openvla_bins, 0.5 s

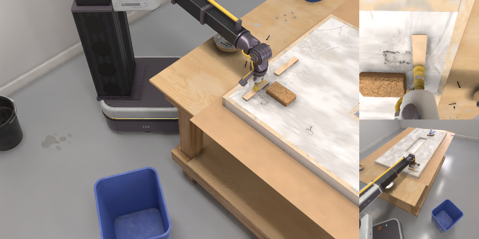R 316 -129 1704, 5 61 79, -84 -41 37, 40. Camera 2151, -5 -62 -79

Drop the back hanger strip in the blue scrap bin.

128 132 134 128 128 128 0
